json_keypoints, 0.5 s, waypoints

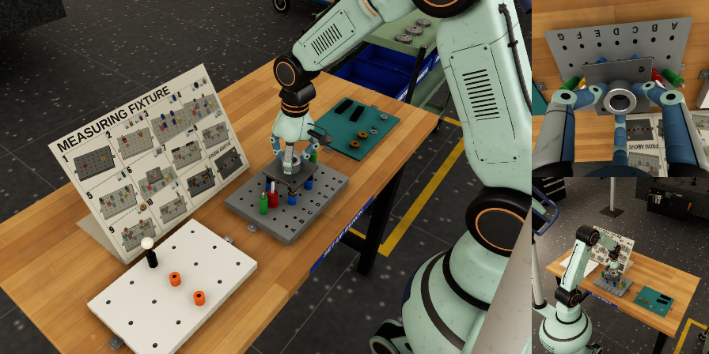R 432 -24 953, 0 0 -100, 56 83 0, 39, tips 0 -27 146, 23 13 146, -24 14 146. Base. Camera 4 610 1619, 45 -57 -69, -78 -63 1
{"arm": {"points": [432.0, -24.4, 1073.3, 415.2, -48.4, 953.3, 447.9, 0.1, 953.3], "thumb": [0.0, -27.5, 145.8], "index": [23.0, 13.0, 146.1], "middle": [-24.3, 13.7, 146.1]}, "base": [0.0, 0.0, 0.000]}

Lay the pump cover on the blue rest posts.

{"arm": {"points": [432.1, -24.4, 1066.8, 419.0, -41.9, 946.8, 444.4, -6.3, 946.9], "thumb": [0.0, -4.5, 135.4], "index": [-6.3, -3.3, 128.8], "middle": [4.1, -3.8, 129.1]}, "base": [-0.1, 0.1, 0.000]}
